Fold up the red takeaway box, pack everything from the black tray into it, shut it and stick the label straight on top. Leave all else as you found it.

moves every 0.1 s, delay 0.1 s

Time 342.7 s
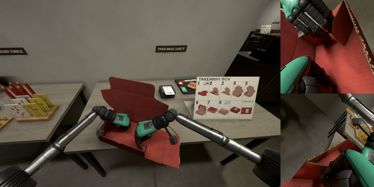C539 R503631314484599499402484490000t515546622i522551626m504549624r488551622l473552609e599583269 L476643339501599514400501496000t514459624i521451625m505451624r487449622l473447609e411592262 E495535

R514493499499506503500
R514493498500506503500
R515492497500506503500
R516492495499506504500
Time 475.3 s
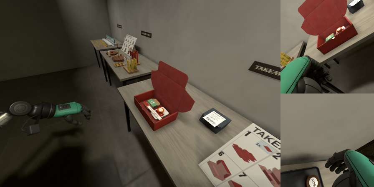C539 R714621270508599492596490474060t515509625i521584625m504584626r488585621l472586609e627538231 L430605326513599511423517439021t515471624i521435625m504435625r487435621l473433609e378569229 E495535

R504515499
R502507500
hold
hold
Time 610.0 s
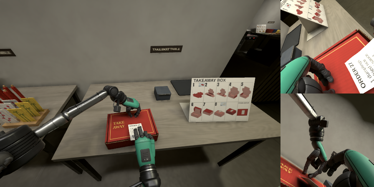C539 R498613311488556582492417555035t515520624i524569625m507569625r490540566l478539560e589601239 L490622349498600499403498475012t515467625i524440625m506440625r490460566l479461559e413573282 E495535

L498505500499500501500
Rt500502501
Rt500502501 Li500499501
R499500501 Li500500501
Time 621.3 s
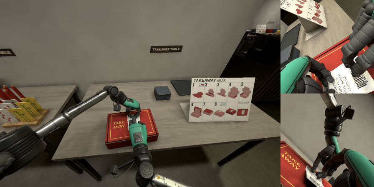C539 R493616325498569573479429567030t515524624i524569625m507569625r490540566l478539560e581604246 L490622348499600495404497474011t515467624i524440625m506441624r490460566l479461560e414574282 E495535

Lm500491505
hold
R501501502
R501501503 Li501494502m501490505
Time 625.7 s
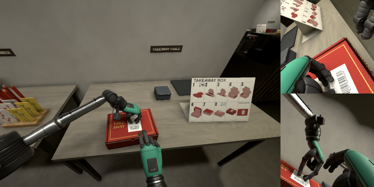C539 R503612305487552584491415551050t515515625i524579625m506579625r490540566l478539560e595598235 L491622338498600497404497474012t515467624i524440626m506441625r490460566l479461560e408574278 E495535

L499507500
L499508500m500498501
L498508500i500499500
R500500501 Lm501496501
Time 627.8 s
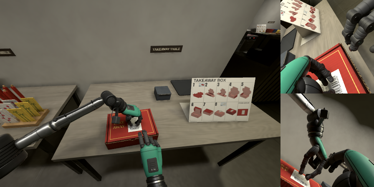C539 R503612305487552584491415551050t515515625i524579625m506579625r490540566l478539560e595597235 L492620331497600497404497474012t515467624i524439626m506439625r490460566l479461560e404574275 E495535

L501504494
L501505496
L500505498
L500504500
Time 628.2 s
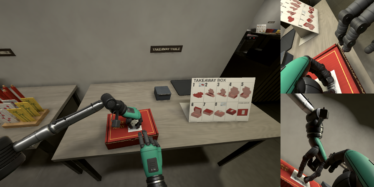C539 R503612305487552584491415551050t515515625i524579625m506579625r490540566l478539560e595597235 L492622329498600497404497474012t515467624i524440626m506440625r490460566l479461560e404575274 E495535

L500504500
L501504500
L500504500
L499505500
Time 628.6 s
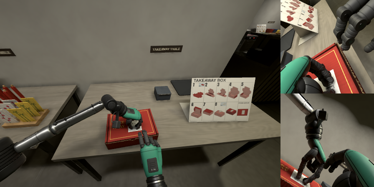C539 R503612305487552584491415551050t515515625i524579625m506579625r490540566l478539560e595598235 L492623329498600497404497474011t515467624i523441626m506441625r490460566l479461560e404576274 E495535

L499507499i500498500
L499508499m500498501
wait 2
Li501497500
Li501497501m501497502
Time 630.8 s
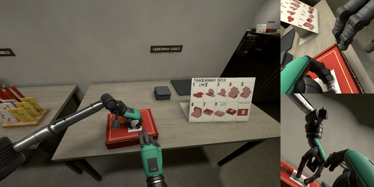C539 R503611305487552584491415551061t514509625i524585625m506585625r490540566l478539560e595597235 L492620328498600497404497474019t515468624i524435626m507433627r490460566l479461560e403574274 E495535

Rt500497500i500502500m500503500 L491480501500498500500t500503500i499499499m499502498
R500498500t500493500i500506500m500507500 L486481501501497499500t500507500i500494500m499497498
R500498500t500497500i500503500m500503500 L482483500501496499500t500503500i500498500m500499499
Rt500493500i500507500m500507500 L480484500501496499500t500508500i500493500m500493500
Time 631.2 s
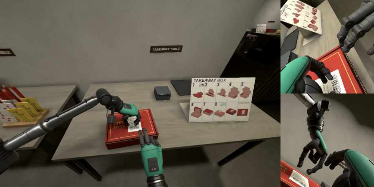C539 R503611305487552584491415551072t515503625i524590625m506591625r490540566l478539560e596597235 L487613329498600498405498470027t515474624i524432625m506432625r490460566l479461560e398571272 E495535

R501499500t500497500i500504500m500503500 L479485501500496499500t500502500i500498500m500498500
R501498500t500493500i500507500m500507500 L478486502500496499500t500507500i500493500m500494500
Rt500497500i500504500m500504500 L478487502501496499500t500502500i500498500m500498500e484489489
R501499500t500494499i499506500m500506500 L478487502501495498500t500507500i500493500m500493500
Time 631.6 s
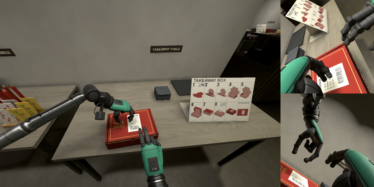C539 R503610305487552584491415551083t515498625i524596625m506596625r490540566l478539560e596597235 L479607329500600499406499465036t515479624i524428625m506428625r490460566l479461560e394569269 E495535

L478487502501495499500t500502500i500498500m500498500
R500499500t500494499i500505499m500506500 L478487502500495499500t500507500i500493500m500493500
R500498500t500497500i500501500m500503500 L479487501500496499500t500502500i500498500m500499500
Rt500496499i500503499m500504500 L483490501501497499500t500507500i500493500m500494500
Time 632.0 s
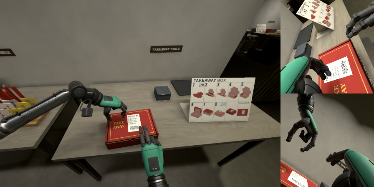C539 R504610305487552584491415551096t515490624i524603625m507603625r490540566l478539560e596597235 L468600331502600500410502457049t515485624i524421625m506421625r490460566l479461560e386564262 E495535

L488493500501498499500t500511500i500490500m500490500
R501500500m500502500 L494496500t500516500i500485500m500484500
L498499500500499500500t500518500i500483500m500482500
Lt501517499i500484499m500483500
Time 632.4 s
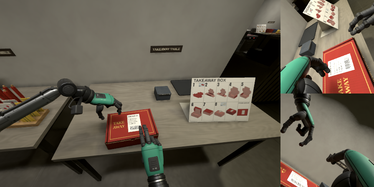C539 R504609305487552584491415551096t515488623i523603625m507606625r490540566l478539560e596597235 L464598331504600502411504455076t515498625i524408626m506408625r490460566l479461560e384562260 E495535

hold
hold
Lt500501500
R499499499
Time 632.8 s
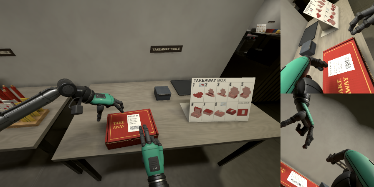C539 R504609305487552584491415551096t515487623i523602625m507606625r490540566l478539560e596597235 L464598331504600502411504455096t516512623i524395624m506394625r490460566l479461560e384562260 E495535

R499499498
hold
hold
hold
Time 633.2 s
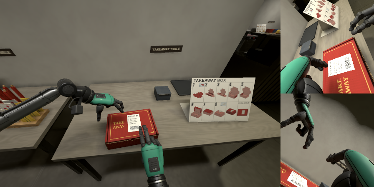C539 R503609304487552584491415551096t515487623i523602625m507606625r490540566l478539560e596597235 L464598331503600502411504455096t515512623i524395624m506394625r490460566l479461560e384562260 E495535

B497500500
B486500500
R501499499501500500500 B472500499
B459500499
B449500499
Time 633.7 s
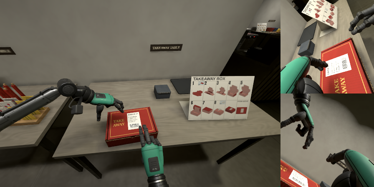C539 R504610304487552584491415551096t515487623i523602625m507606625r490540566l478539560e597596231 L464598330504600501411504455096t515512623i524395624m506394625r490460566l479461560e384562255 E495535

B443500499
L500499499 B443500499
B447500499
B455500500
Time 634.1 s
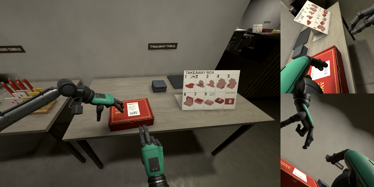C539 R504609305487551585491414551096t515487623i523602625m507606625r490540566l478539560e597597233 L464598331503600502411504455096t515512623i524395624m506394625r490460566l479461560e384562258 E495535

B466500500
B480500500
hold
hold
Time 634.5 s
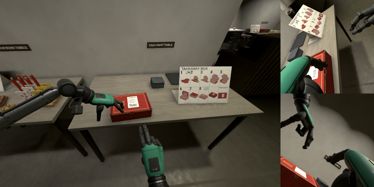C538 R504609305487551585491414550096t515487623i523602625m507606625r490540566l478539560e596597237 L464597331503600502411504455096t515512623i524395624m506394625r490460566l479461560e384563262 E495535

hold
hold
R500499497
hold
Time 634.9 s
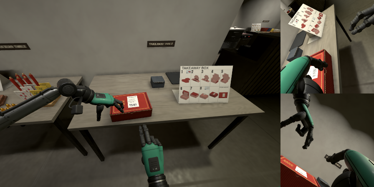C539 R504609304487552585491414551096t515487623i523602625m507606625r490540566l478539560e596597234 L464598331504600501411504455096t515512623i524395624m506394625r490460566l479461560e384562259 E495535

hold
hold
hold
hold
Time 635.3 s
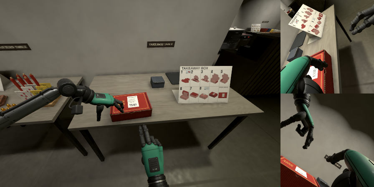C539 R504609304487552585491414551096t515487623i523602625m507606625r490540566l478539560e596597235 L464598331504600501411504455096t515512623i524395624m506394625r490460566l479461560e384562260 E495535

hold
hold
hold
hold
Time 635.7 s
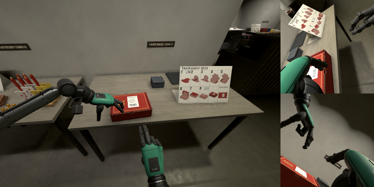C539 R504609304487551585491414551096t515487623i523602625m507606625r490540566l478539560e596597235 L464598331503600502411504455096t515512623i524395624m506394625r490460566l479461560e384562260 E495535

hold
hold
hold
hold
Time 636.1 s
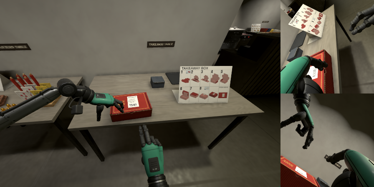C539 R504609304487552585491414551096t515487623i523602625m507606625r490540566l478539560e596597235 L464598331503600502411504455096t515512623i524395624m506394625r490460566l479461560e384562260 E495535

hold
hold
hold
hold
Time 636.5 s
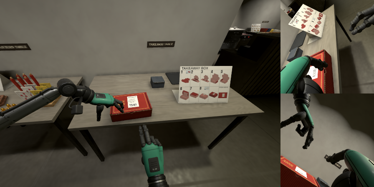C539 R504609304487552585491414551096t515487623i523602625m507606625r490540566l478539560e596597235 L464598331503600502411504455096t515512623i524395624m506394625r490460566l479461560e384562260 E495535

done
